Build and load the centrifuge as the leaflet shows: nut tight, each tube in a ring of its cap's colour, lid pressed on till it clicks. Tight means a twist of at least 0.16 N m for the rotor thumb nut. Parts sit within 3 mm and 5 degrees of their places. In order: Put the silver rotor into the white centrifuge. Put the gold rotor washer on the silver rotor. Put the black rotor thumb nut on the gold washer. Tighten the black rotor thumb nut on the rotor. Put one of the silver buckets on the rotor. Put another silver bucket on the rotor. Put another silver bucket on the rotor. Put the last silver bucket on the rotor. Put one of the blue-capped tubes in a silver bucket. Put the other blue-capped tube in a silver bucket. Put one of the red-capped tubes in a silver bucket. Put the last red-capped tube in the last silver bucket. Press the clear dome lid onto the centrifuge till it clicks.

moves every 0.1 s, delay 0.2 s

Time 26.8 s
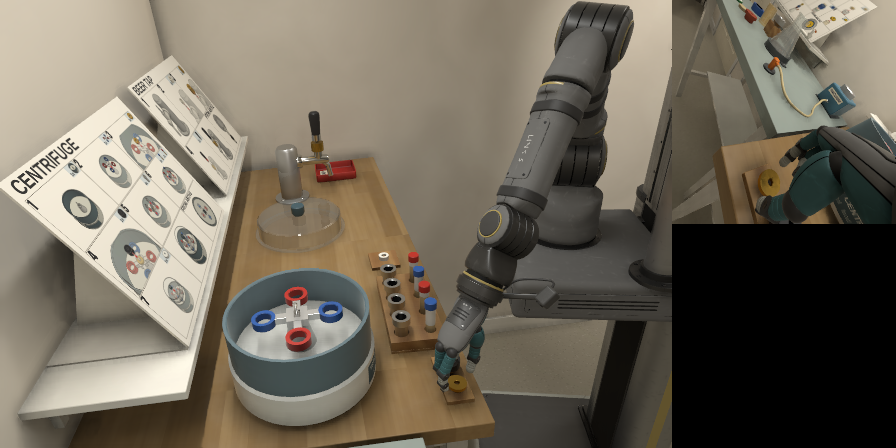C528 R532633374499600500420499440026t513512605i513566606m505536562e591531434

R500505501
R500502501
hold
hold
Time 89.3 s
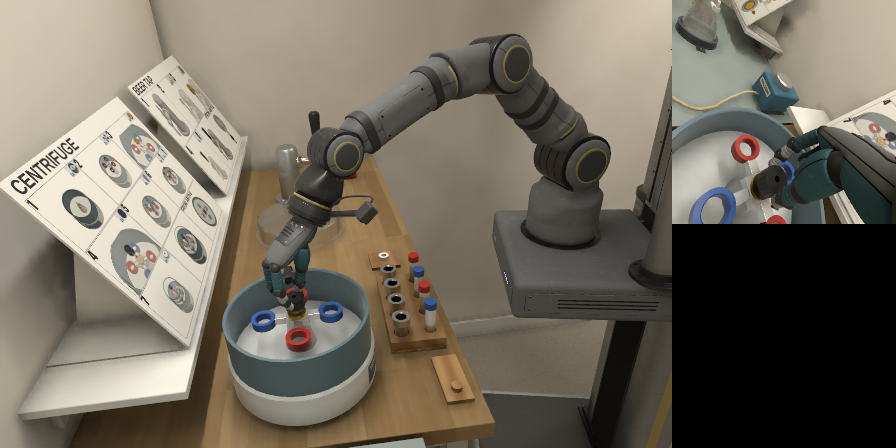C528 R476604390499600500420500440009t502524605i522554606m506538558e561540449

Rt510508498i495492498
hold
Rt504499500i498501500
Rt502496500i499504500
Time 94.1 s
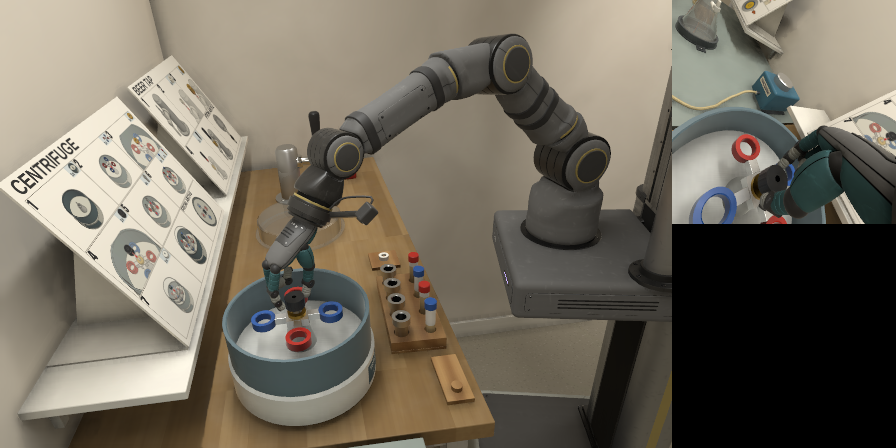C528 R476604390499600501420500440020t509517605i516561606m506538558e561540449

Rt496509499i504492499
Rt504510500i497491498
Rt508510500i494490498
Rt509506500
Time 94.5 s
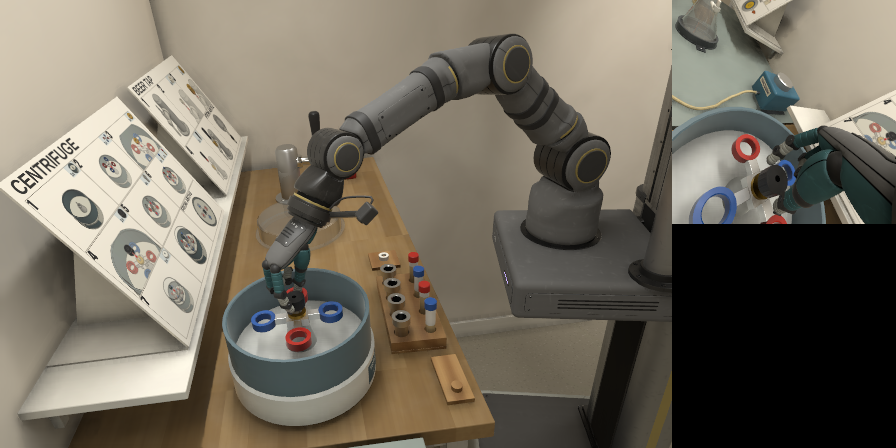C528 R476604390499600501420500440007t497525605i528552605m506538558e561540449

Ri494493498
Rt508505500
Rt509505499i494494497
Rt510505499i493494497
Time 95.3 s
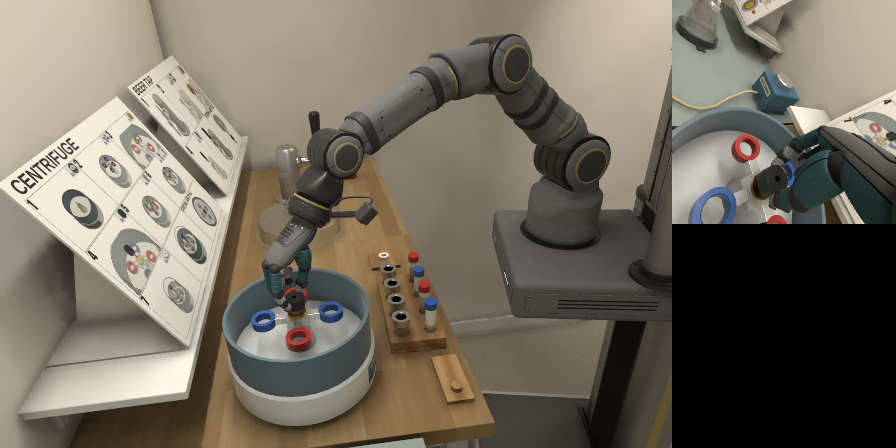C528 R476604390499600500420499440011t505522605i518555606m506538558e561540449

Rt504499500i497501500
Rt503496500i499503500
Rt501495500i500504500
Rt498497500i504503500
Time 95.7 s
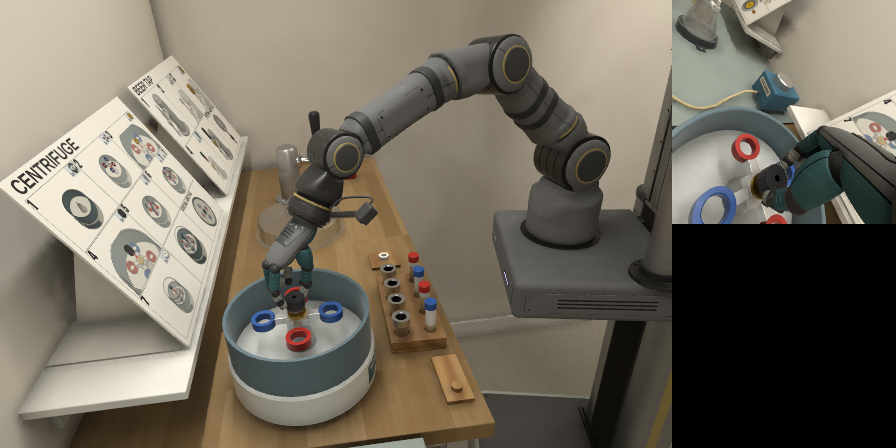C528 R476605390499600501420500440015t511520605i512557606m506538558e561540449

Rt491500500i509500500
Rt486505500i513496500
Rt486507499i512493500
Rt493508499i507492500
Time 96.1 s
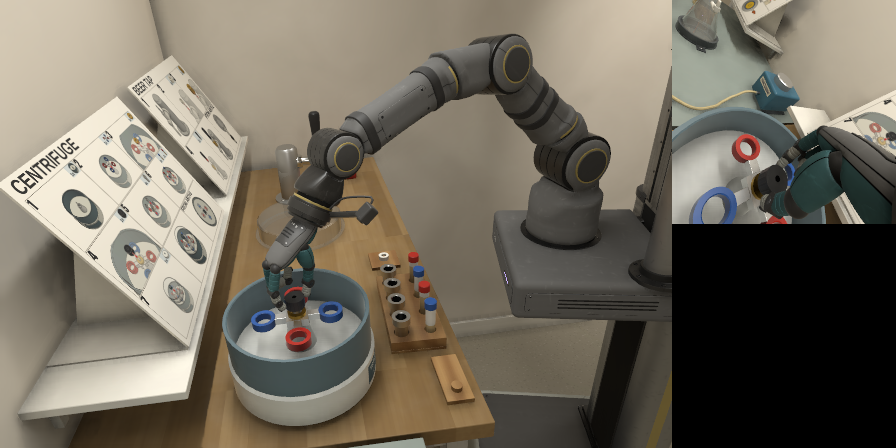C528 R476604390499600501420500440019t506517605i519560606m506538558e561540449

Rt501510500i500491499
Rt507511500i495490498
Rt508510500i494490497
Rt508505501i494493498
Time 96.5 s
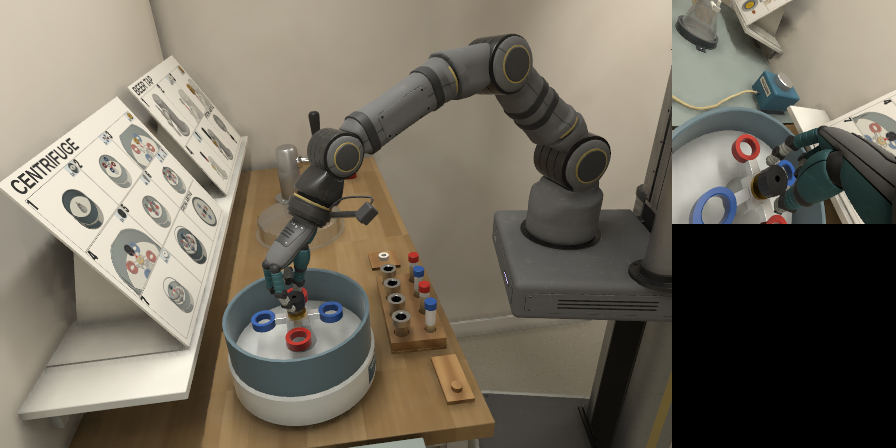C528 R476604390499600501420500440005t498526605i527551606m506538558e561540449

Rt508505500
Rt509505500i494494498
Rt510505499i494494497
Rt511506499i493494497
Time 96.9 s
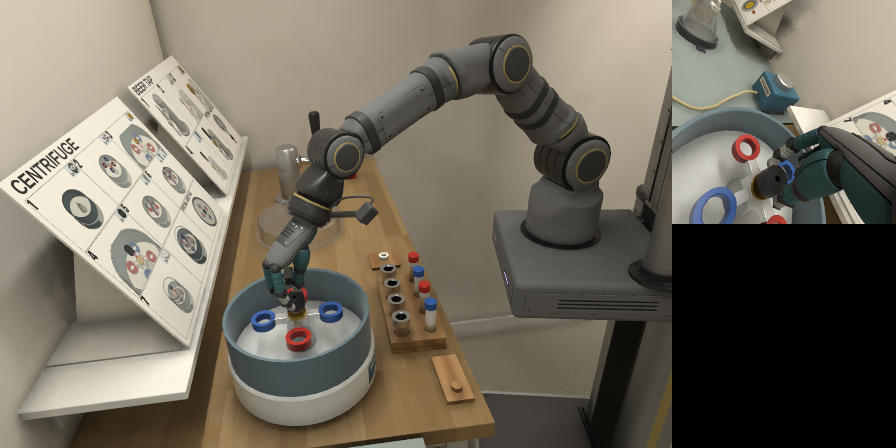C528 R476604390499600500420499440006t500525605i525552606m506538558e561540449

Rt511506498i493493497
Rt511508498i494492497
Ri495492498
Rt508510498
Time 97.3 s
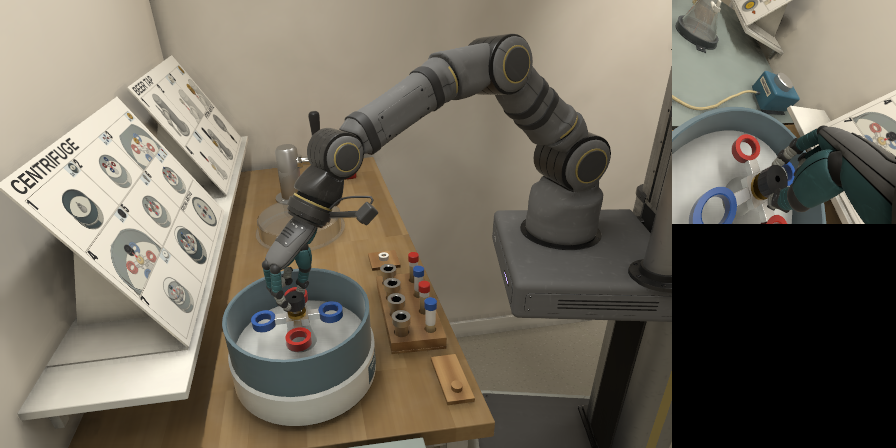C528 R476604390499600501420500440012t506521605i517555606m506538558e561540449

Rt503498500i498502500
Rt502495500i500505500
Rt499496500i501504500
Rt494499500i507502500
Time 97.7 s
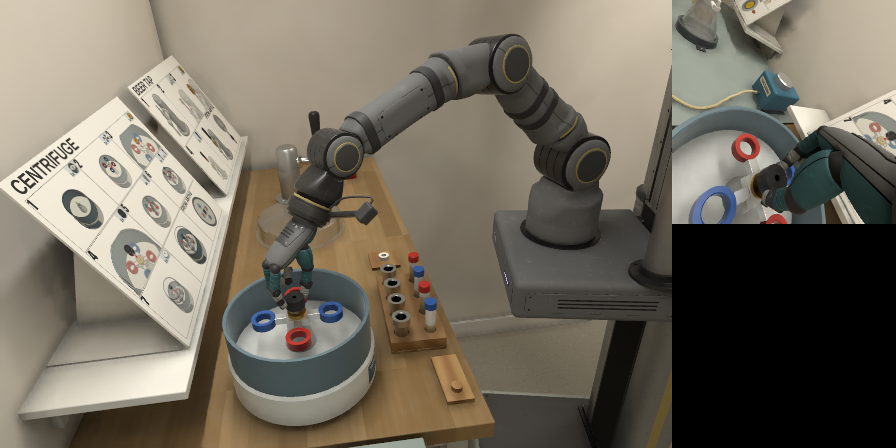C528 R476605390499600501420500440016t511519605i513557606m506538558e561540449

Rt487503500i512497500
Rt485507499i514494500
Rt490508499i509493500
Rt498509499i502492499
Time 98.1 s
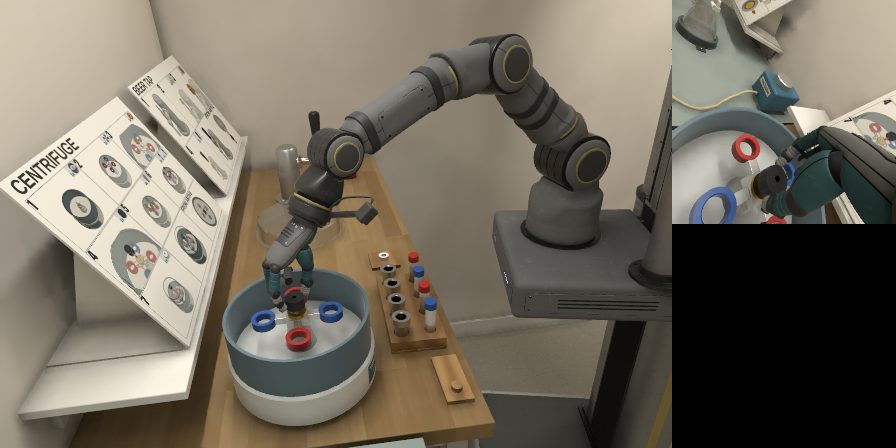C528 R476604390499600501420500440018t503518606i522559606m506538558e561540449

Rt505510500i496490498
Rt508510500i494489497
Rt509506501i495493498
Ri495493498
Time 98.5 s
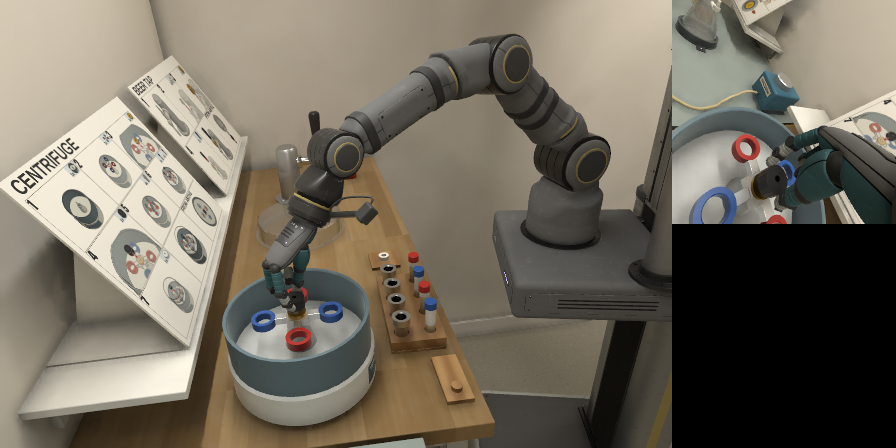C528 R476604390499600501420500440004t498527605i527551605m506538558e561540449

Rt509505500i494494498
Rt510505499i494494497
Rt510505498i493494497
Rt511506498i493493497
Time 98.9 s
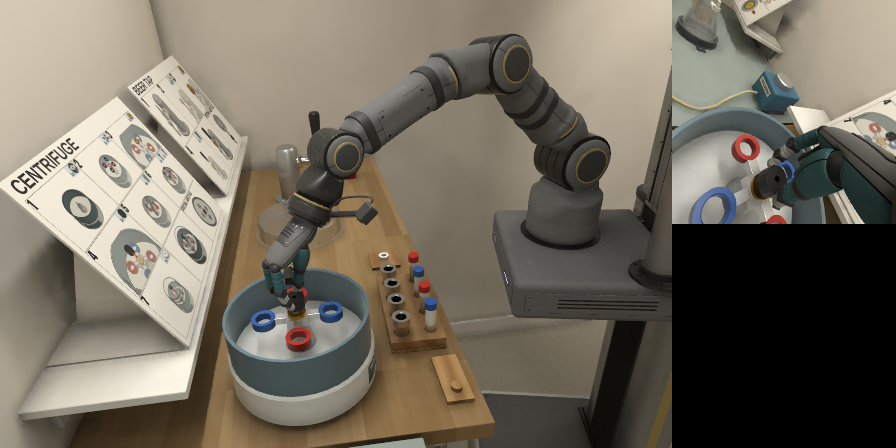C528 R476604390499600500420499440007t501525606i524552606m506538558e561540449

Rt511507498i494493497
Rt510508498i495492497
Rt508510498
Rt504499500i497501500
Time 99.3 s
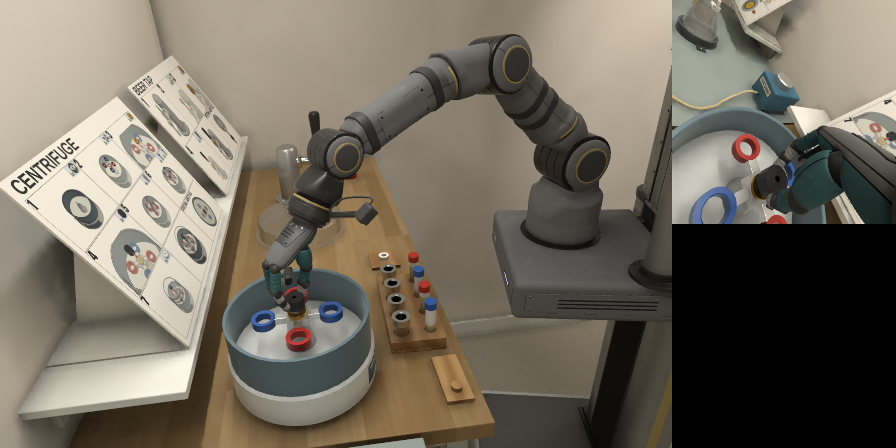C528 R476605390499600501420500440013t508521605i516556606m506538558e561540449

Rt502496500i498504500
Rt501496500i500505500
Rt496498500i504503500
R500500501t489501500i510499500
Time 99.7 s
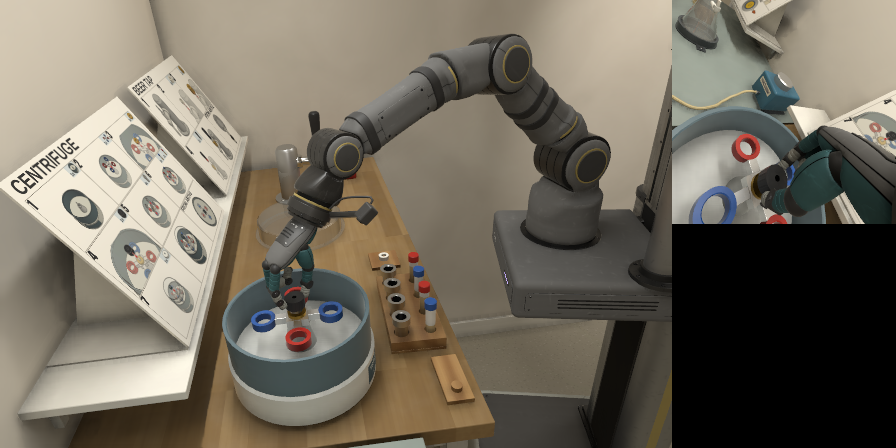C528 R476604390499600500420500440017t512518605i513558605m506538558e561540449

Rt486505500i514495500
Rt487507499i512493500
Rt495509499i506492500
Rt502510500i498491499
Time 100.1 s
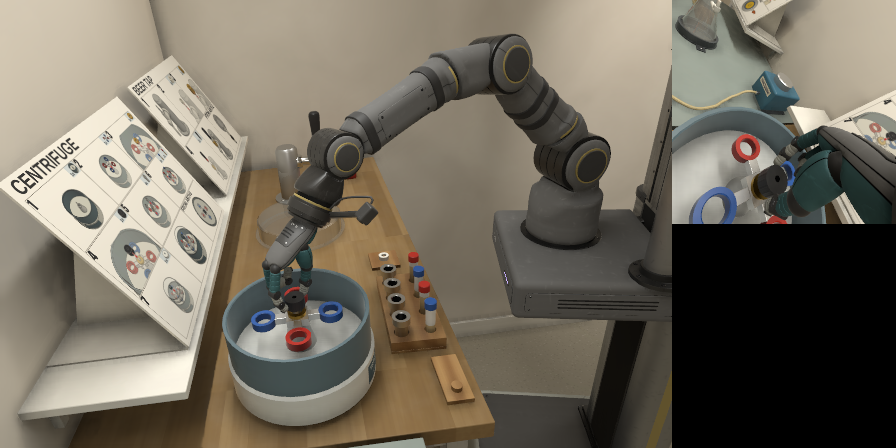C528 R476605390499600501420500440016t500519606i525558606m506538558e561540449

Rt508511500i494489498
Rt509507501i494492498
hold
Rt509505500i494493497
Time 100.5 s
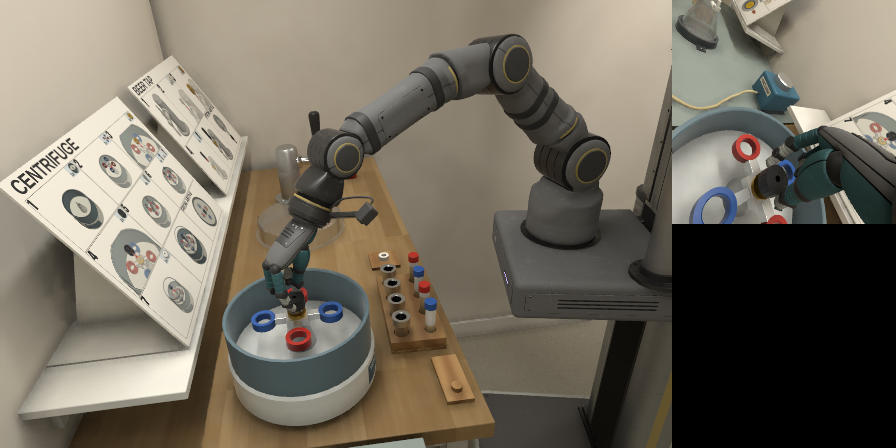C528 R476605390499600501420500440005t498526605i527551606m506538558e561540449

Rt510505499i494494497
Rt510506499i493494497
Rt510506498i493493497
Rt510507498i493493497
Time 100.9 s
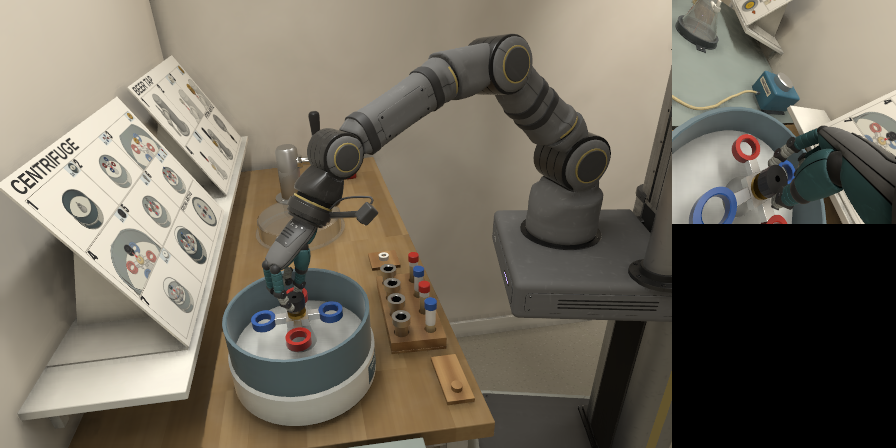C528 R476605390499600500420499440008t502524605i523553606m506538558e561540449

Rt510508498i494492498
Rt509509498
Rt504500500i497501500
Rt502497500i498503500
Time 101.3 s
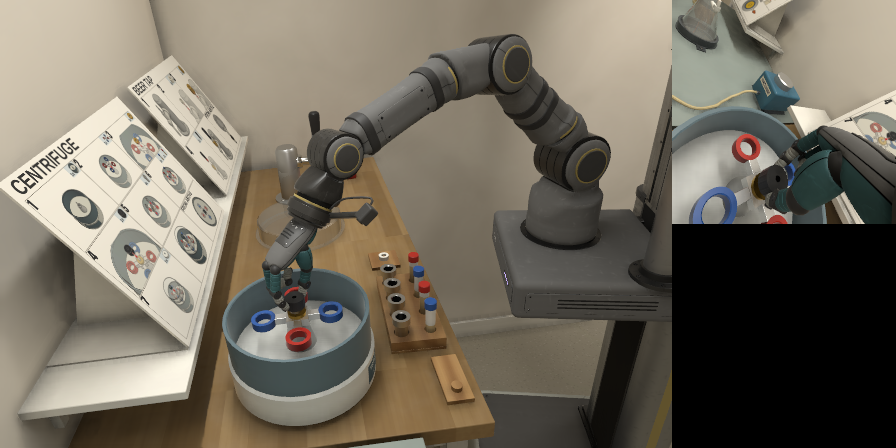C528 R476605390499600501420500440013t509521605i515556606m506538558e561540449

Rt501496500i499505500
Rt499497500i502503500
Rt492499500i508501500
Rt487503500i513496500
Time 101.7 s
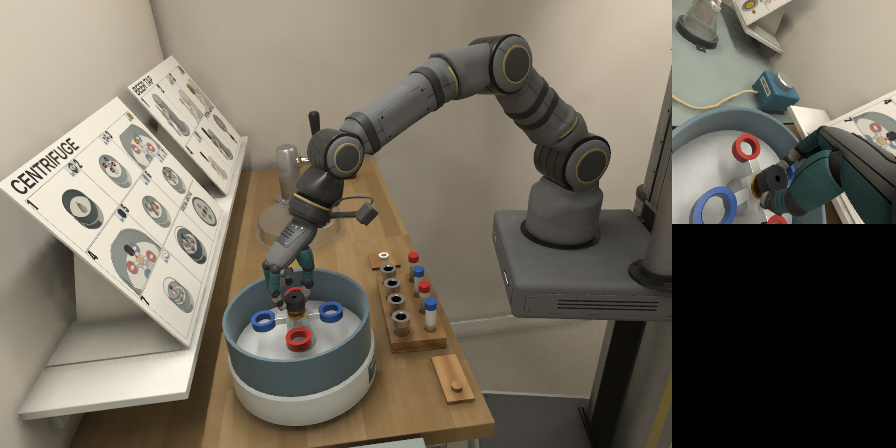C528 R476605390499600500420499440018t512517605i512560606m506538558e561540449

Rt486507499i514493500
Rt491508499i508492499
Rt499509500i501492499
Rt506511500i495490498
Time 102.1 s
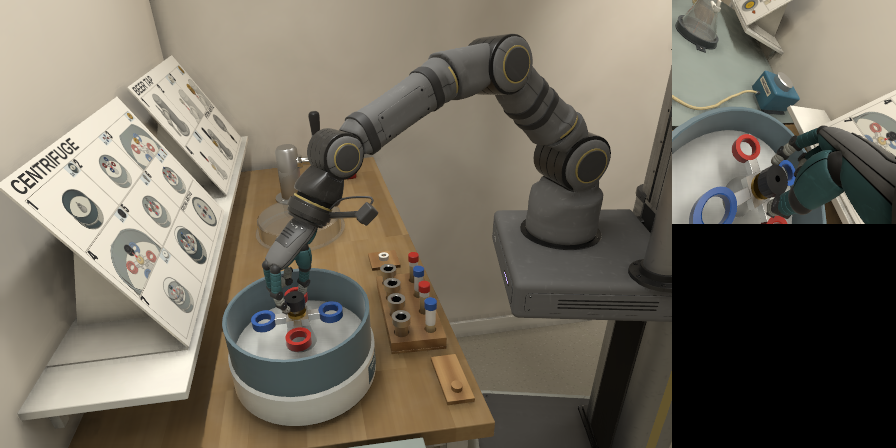C528 R476605390499600501420500440014t498520605i527556606m506538558e561540449

Rt509511500i494490498
Rt509506500i495493498
Ri494493498
Rt509505499i494494497
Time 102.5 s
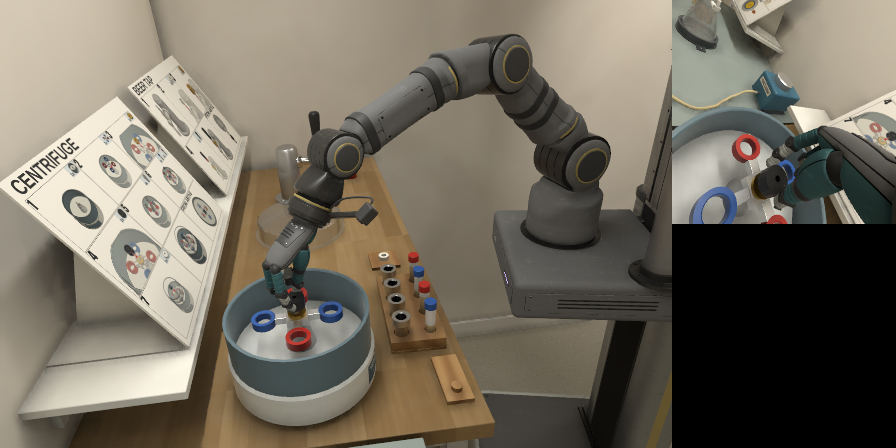C528 R476605390499600500420499440005t499527605i526551606m506538558e561540449

Rt510505499i494494497
Rt511506499i494494497
Rt511506499i493493498
Rt511507498i494492497
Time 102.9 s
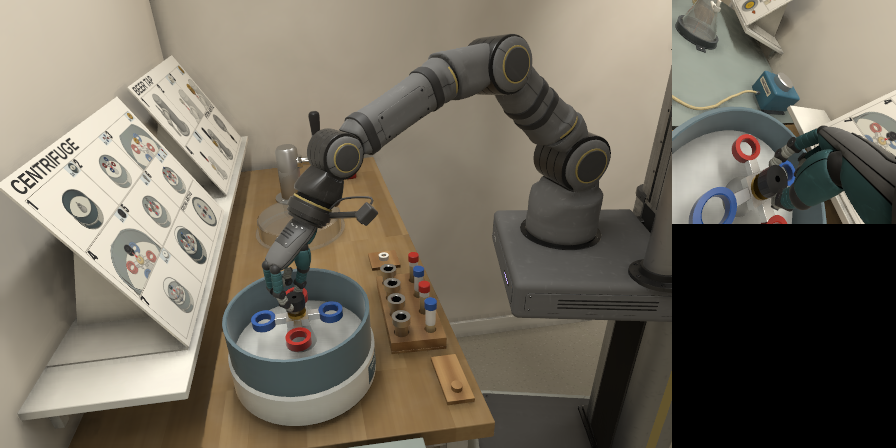C528 R475605390499600500420499440009t502524605i522553606m506538558e561540449

Ri495492498
Rt508509498
Rt503498500i497502500
Rt502495500i498505500
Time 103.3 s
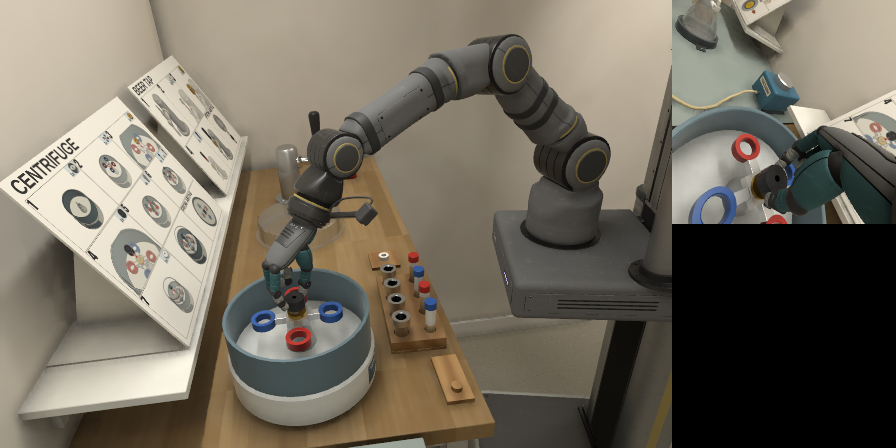C528 R475605390499600500420500440013t509521605i514556606m506538558e561540449

Rt501496500i500505500
Rt496498500i506502500
Rt489502500i512498500
Rt485506500i514494500
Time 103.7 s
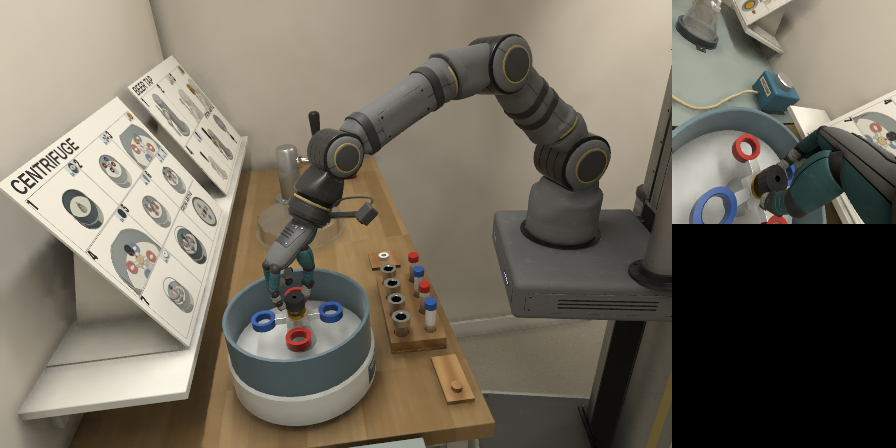C528 R476605390499600500420500440020t511517605i513561606m506538558e561540449

Rt488508499i510492499
Rt496509499i504492499
Rt504510500i497491498
Rt508511500i494490498
